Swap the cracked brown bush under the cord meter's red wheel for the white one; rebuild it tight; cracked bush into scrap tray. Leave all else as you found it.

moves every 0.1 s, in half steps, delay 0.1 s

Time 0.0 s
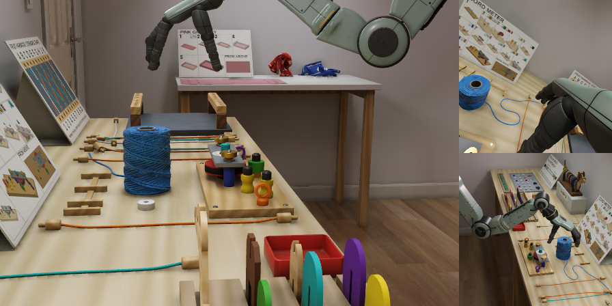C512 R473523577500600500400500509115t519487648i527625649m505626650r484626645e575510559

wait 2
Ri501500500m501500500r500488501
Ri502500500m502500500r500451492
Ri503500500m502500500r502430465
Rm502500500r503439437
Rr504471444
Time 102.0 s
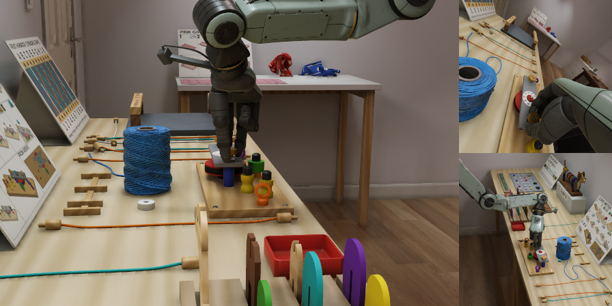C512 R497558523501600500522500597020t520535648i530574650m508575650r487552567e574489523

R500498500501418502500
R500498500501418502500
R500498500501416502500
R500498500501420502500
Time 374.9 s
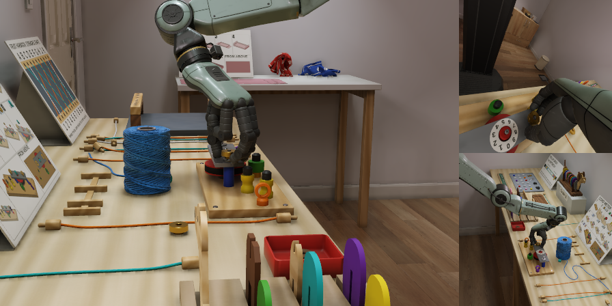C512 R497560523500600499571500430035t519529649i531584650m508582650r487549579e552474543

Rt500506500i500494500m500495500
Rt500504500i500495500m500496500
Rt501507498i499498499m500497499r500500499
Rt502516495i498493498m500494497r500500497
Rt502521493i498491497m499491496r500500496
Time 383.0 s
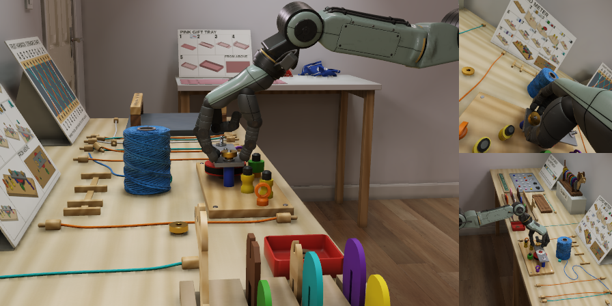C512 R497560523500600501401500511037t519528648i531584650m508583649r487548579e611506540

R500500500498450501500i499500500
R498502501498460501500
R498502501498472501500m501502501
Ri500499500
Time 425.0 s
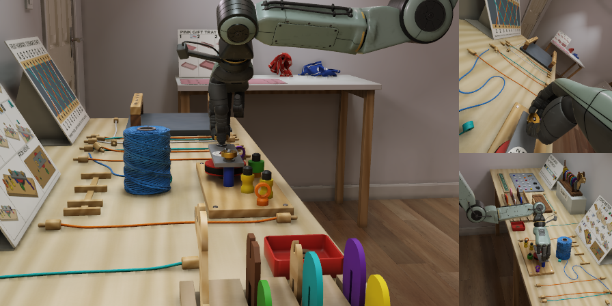C512 R493558558499600500504500600019t519536648i531573650m508574649r487552568e582496538

R499504498499574498500
R498504501497568497500
R498504501497560497500
R499504498498546499500
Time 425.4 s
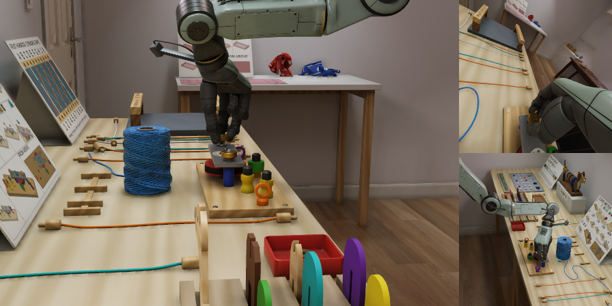C512 R493558558500600501557499582019t519536648i531573650m508575649r487552568e563484538

R500504500498534499500
R500504500498518499500
hold
hold
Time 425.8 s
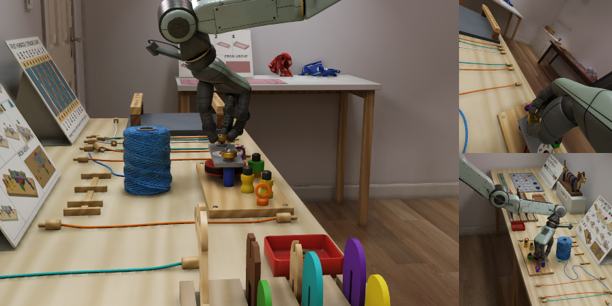C512 R493558558500600501576499565019t519536648i531573650m508575649r487552568e554476539

Rt503518495i498490497m500491497
R499504498t501506499i499497499m500497499
Rt500499500i500501500m500501500
hold
Rt500499500i500501500m500501500
Rm500501500
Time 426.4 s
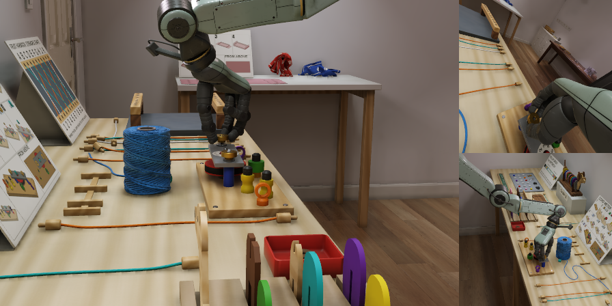C512 R493558558501600500576499564023t519534648i531575650m508576649r487552568e554475539

Rt500498500i500502500m500503500
Rt500493500i499509500m500507500r500499503
Rt501494500i499510500m500508501r500499506
Rt501497500m500505501r500499506
Ri500502500m500501501r500499506
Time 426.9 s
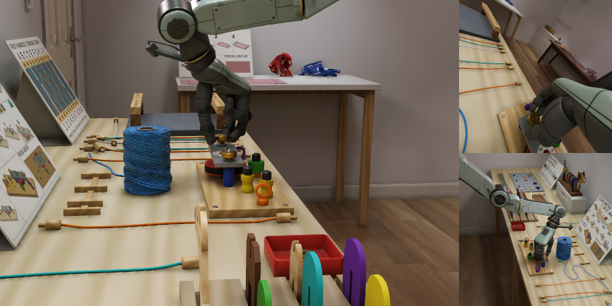C512 R493558558501600500576499565035t519529649i530582650m508583649r487551571e554475539

Ri501499500m500499500r500498505
R500500500500498500500r500498505
R500500500500488500500i500499500
R500500500500474500500
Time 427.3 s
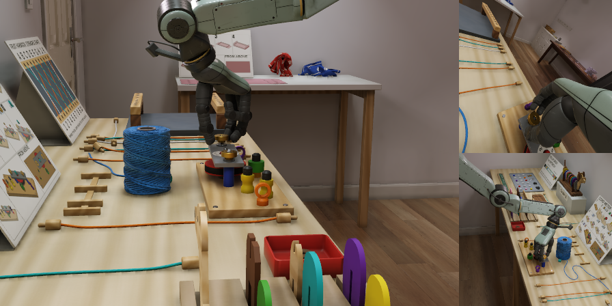C512 R493558558501600500576499565036t519529649i531584650m508584650r487549578e554476539

R502500499500458500500
R500500500500446500500
R500502500501436502500
R500502500501428502500
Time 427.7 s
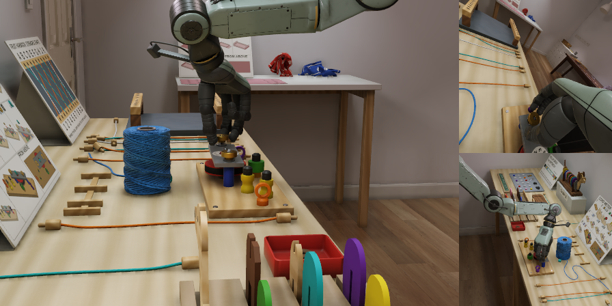C512 R493558558501600500553500585036t519529649i531584650m508584650r487548579e564485538

R502500499501424502500
R500500500501420502500
R500502500501420502500
R500502500501422502500
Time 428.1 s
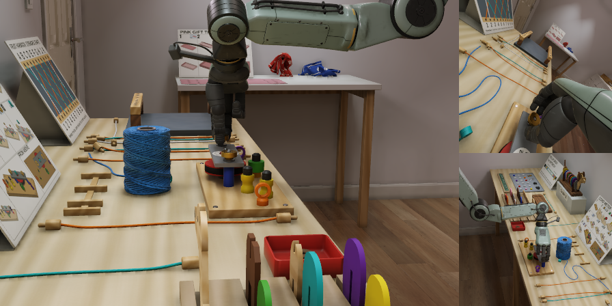C512 R493558558501600500505500600036t519529649i530584650m508584650r487548579e583497538

R502502501501424502500
R502502501501426502500
R500500500499432502500
R498500501499438502500
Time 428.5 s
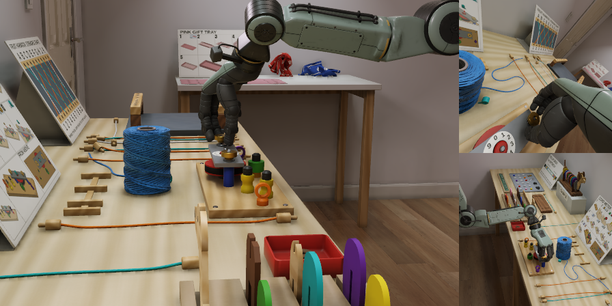C512 R493559558501600501442500581036t519529649i530584650m508584650r487548579e600504542

R498500501499440502500
R500500500498442501500
R500500500498446501500
R500502500499446502500
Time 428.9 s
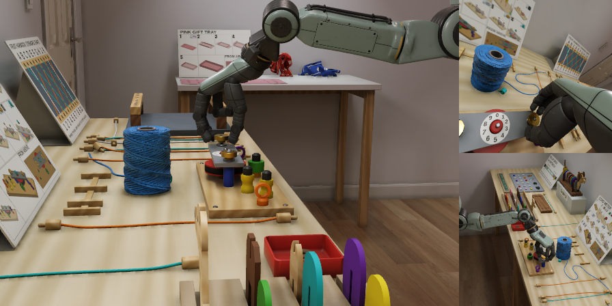C512 R493558558501600501411500546036t519529649i530584650m508584650r487548579e607506545

R498500501499446502500
R498500501498446501500
R498500501498446501500
R498500501498446501500
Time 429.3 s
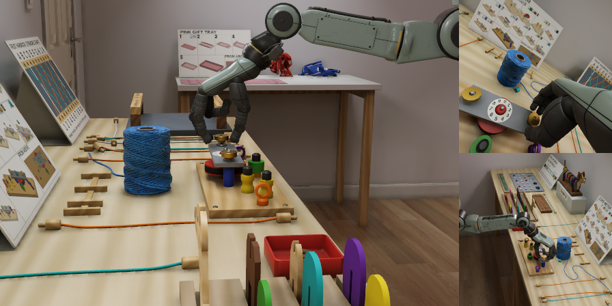C512 R493559558500600501400500506036t519529649i530584650m508584650r487548579e608506547

R500500500498446501500
R500500500498444501500
R500500500499440498500
R500500500499436498500
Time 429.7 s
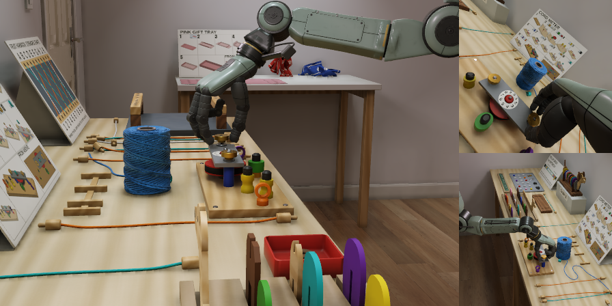C512 R493559558499600501407499463036t519529649i530584650m508584650r487548579e603504551

R501500502498432499500
R499500502498428499500
R498500501499424498500
R500500500499422498500
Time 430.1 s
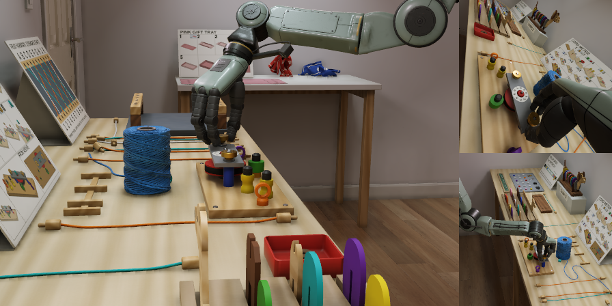C512 R493559558499600500438499421036t519529649i530584650m508584650r487548579e590499557

R500498500499422498500
R500498500499426498500
R500498500499430498500
R500498500499434498500
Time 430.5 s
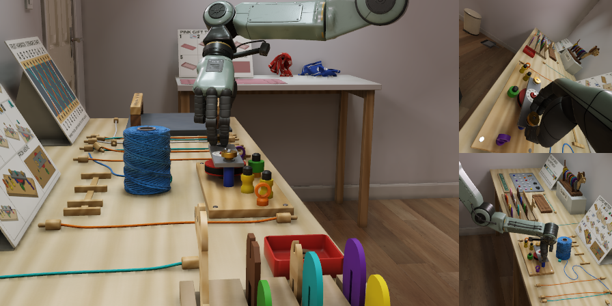C512 R493559558498600500493500400036t519529649i530584650m508584650r487548579e572488563

R500498500501440498500
R500498500501452498500
R500498500501464498500
R500498500501480498500
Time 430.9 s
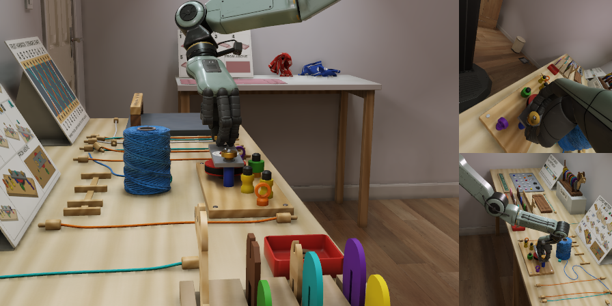C512 R493559558499600499537499407036t519529649i530584650m508584650r487548579e556475564

hold
R500500500500500500500
hold
Ri500499500m500499500
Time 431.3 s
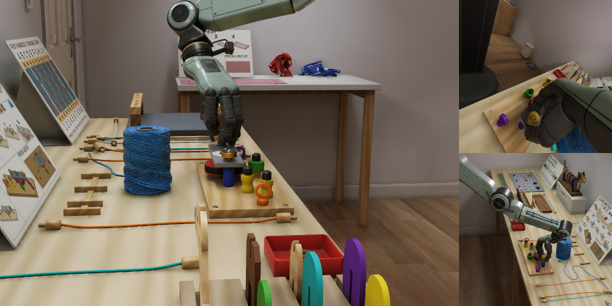C512 R493559558500600499546499411036t519529649i530584650m508584650r487548579e552470564

Rt500504500i500495500m500496500
Rt500508500i500492500m500492500
Rt500510500i500495500m500495500
Rt500504500i500494500m500495500
Ri500498499m500499499
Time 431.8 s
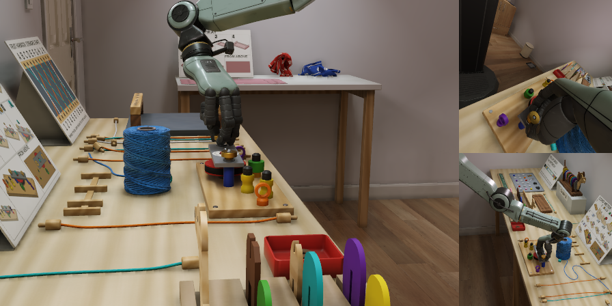C512 R493559558500600499545500411024t519534649i531578650m508577650r487548579e552470564

Rt501510497i499493498m500495498r500500498
R502500499t502520493i499490496m500492496r500500496
Rt503524492i498488496m499490496
Rr500500496
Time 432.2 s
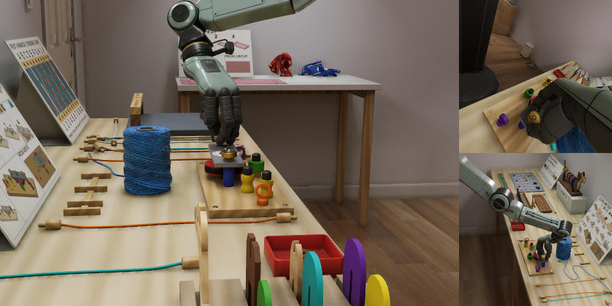C512 R493559558500600499545500411020t519536648i531576650m508574648r487549577e552470564

Rt503523493i498487497m499491497r500500497
Rr500500497
Rr500501497
hold
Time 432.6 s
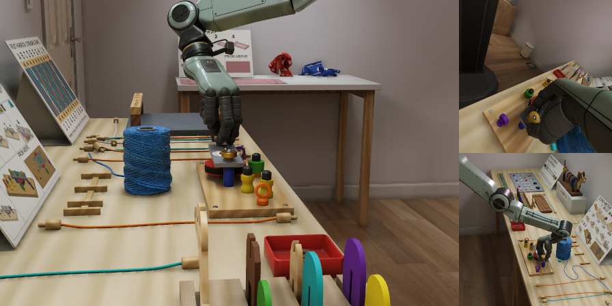C512 R493559558500600499545500411019t518536648i531575650m507573649r487549573e552470564

R500500500500510500500t504524492i498488496r500501497
R502498499500524500500
R502500499500538500500r500501497
R500500500500552500500
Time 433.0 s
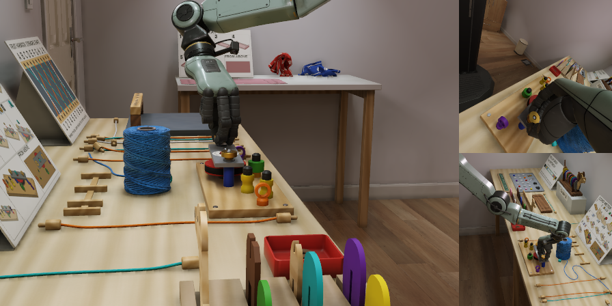C512 R493559558500600499534499406019t518536648i530575650m507573649r487550570e555474564

R500500500501562502500
R502500499501568502500r499501499
R502500499500570500500
R502500499500574500500
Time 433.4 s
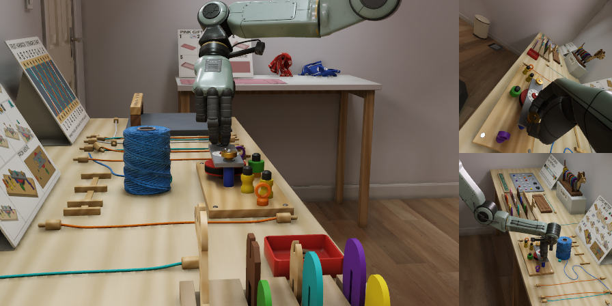C512 R493559558500600500486500401019t518536648i530575650m507573649r486551568e571488563

R501500498501580502500
R501500498501580502500
R501498498501576502500
R499500498501574502500
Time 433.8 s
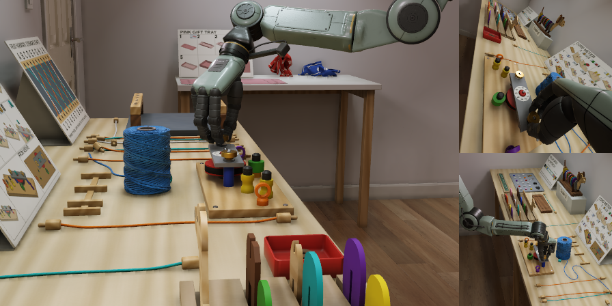C512 R493559558500600500438500421019t518536648i530575650m507573649r486551567e589499558

R499500498501568502500
R499498496501562502500
R499500496502560501500
R499500496502558501500t506524492
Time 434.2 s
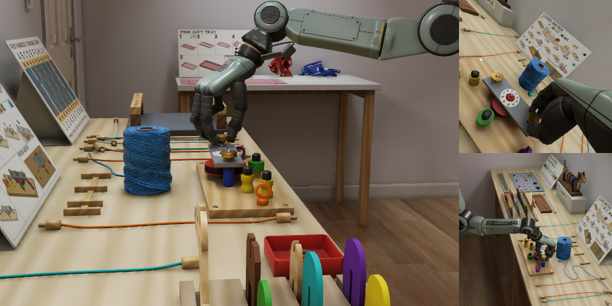C512 R493559558500600500405500468019t518536648i530575650m507573649r486551567e602504552

R499500496501556502500
R497500497501556502500
R497500497502554499500
R497500497502554499500
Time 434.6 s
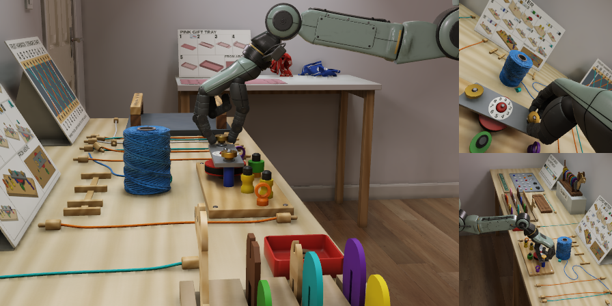C512 R493559558500600500401500511019t518536648i530575650m507573649r486551567e609506548

R497500497502554499500
R497500497502554499500
R495500497500556500500
R495500497500558500500
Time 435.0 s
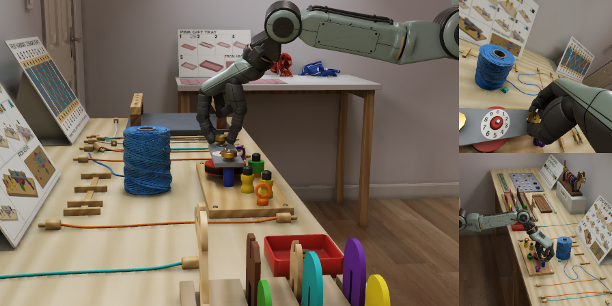C512 R494559558500600500414500551019t518536648i530575650m507573649r486551567e608506545

R495500497502560499500
R495500497502564499500
R495500497502568499500
R495500497502572499500t506524492i498487495
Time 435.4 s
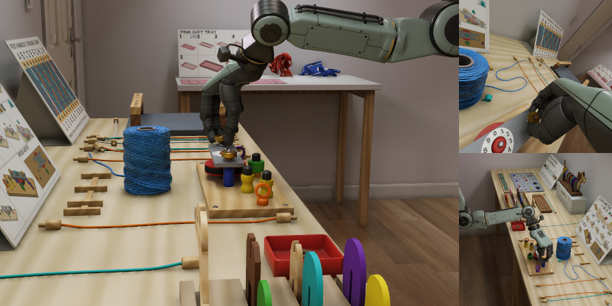C512 R494559558500600500448500585019t518536648i530575650m507573649r486551567e601504542

R493500498501578498500
R494500500499580498500
R494500500499580498500
R494500500501578498500
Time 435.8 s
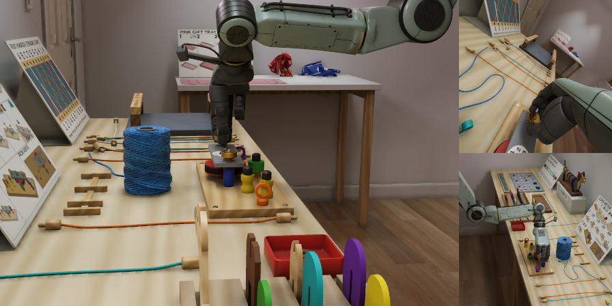C512 R494559558500600500497500600019t519536648i530575650m507573649r486551567e584498538

R496500499501576498500
R496500501500572500500
R496500501499564498500
R497498503499552498500
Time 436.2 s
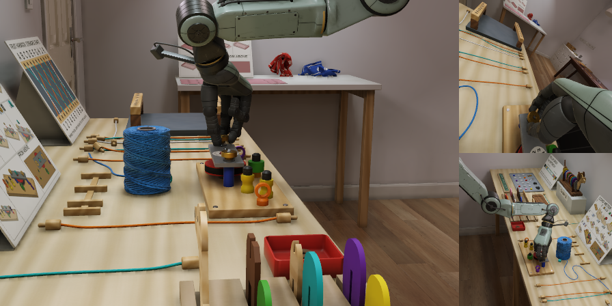C512 R494559557500600501558500582019t519537648i530576650m507573648r486551567e565486537

R497498503499540498500
R497498503498524501500
R499498502498510501500
hold
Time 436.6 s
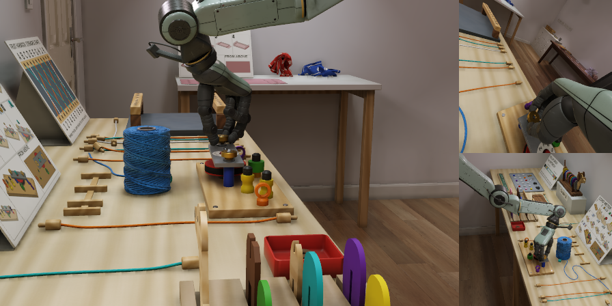C512 R494559557500600500576500565019t519537648i530576650m507573649r486551567e555476539

hold
Rt503517495i499490497m500495498
Rt501505499i500497499m500498499
Rt500499500i500501500m500501500
hold
Rt500499500i500501500m500501500
Ri500501500m500501500
Rt501498500i500503500m500503500
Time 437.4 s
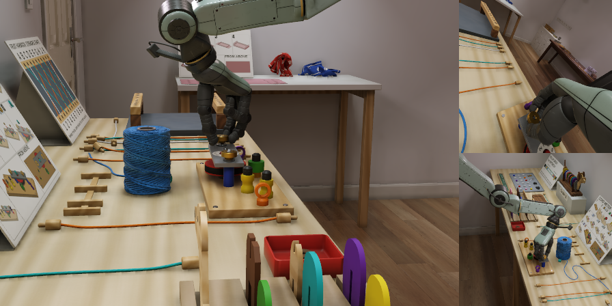C512 R494559558501600500577500564023t519534648i530578650m507575649r486551567e554476539

Rt501494500i500506500m500508500r500498504
Rt501493500i500505500m501509500r501497507
Rt500496500m501506501r501497508
R500500500500496500500t500499500m501502501r501499507
R500500500500486500500t500501500r500500505
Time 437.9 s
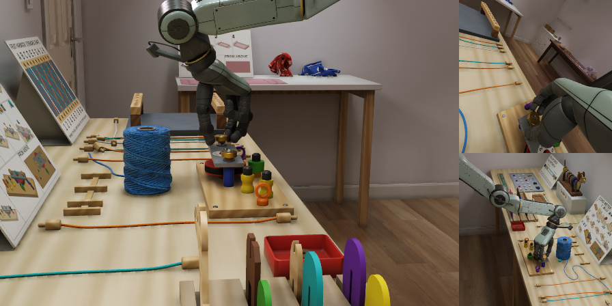C512 R494559558501600500577500564037t520528648i531583650m508584649r487548574e554476540

R500500500500472500500r500500504
R500500500500458500500
R500502500500444500500r500500501
R500502500500434500500
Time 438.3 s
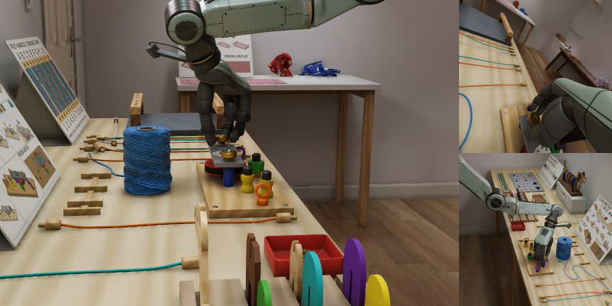C512 R493559558501600500562500579036t520528648i531584650m508584650r487548579e561482538

R500502500501428502500
R500502500501424502500
R502502499501420502500
R502500499501420502500
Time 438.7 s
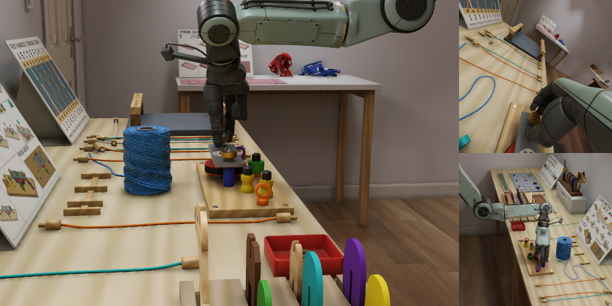C512 R493559558501600500512500599036t520529648i531584650m508584650r487548579e578494538

R502500499501422502500
R500502500501424502500
R500502500501428502500
R500500500499434502500
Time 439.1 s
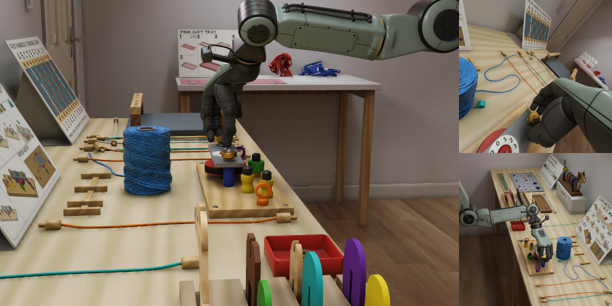C512 R494559558502600501453500588036t520529648i531584650m508584650r487548579e596503541

R498500501499438502500
R498500501499440502500
R500502500499442502500
R500500500499444502500
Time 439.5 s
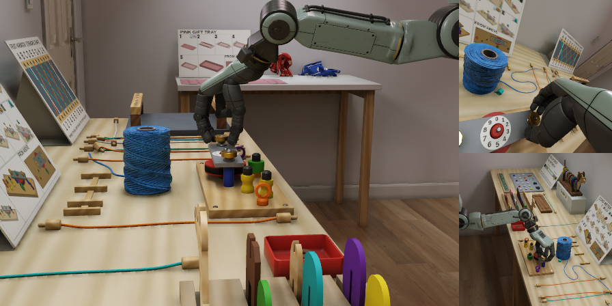C512 R493559558501600501417500555036t520529648i531584650m508584650r487548579e606505544

R500500500498446501500
R498500501498448501500
R498500501498446501500
R498500501498446501500
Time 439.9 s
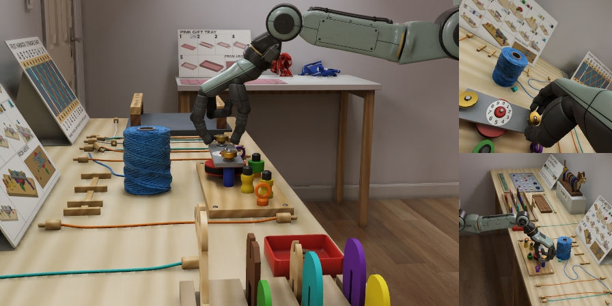C512 R493559558500600502401500516036t520529648i531584650m508584650r487548579e609506547

R498500501498446501500
R499500502498444501500
R501500502498442499500
R500498500498440499500
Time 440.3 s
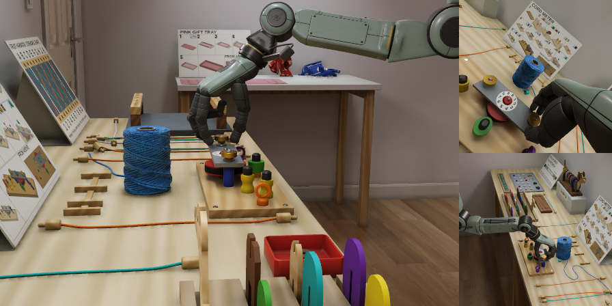C512 R493559558499600501404500473036t520529648i531584650m508584650r487548579e605505550

R498500501498436499500
R498500501499432498500
R498500501499428498500
R500500500498424499500
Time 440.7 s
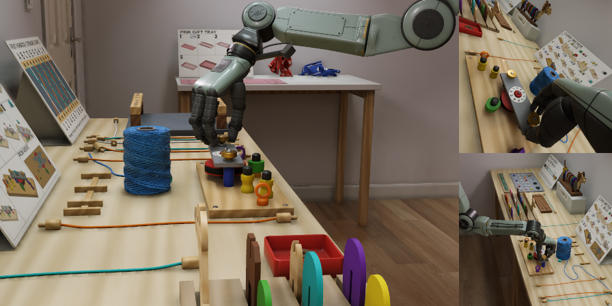C512 R493559558499600501428500430036t520529648i531584650m508584650r487548579e593501556

R500498500498420499500
R500498500499422498500
R500498500501426498500
R500498500499430498500
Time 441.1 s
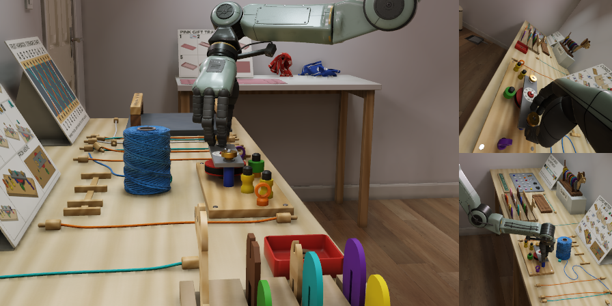C512 R493559558498600500473499404036t520529648i531584650m508584650r487548579e576491562

R500498500499436498500
R500498500501440498500
R500498500501452498500
R500498500501466498500
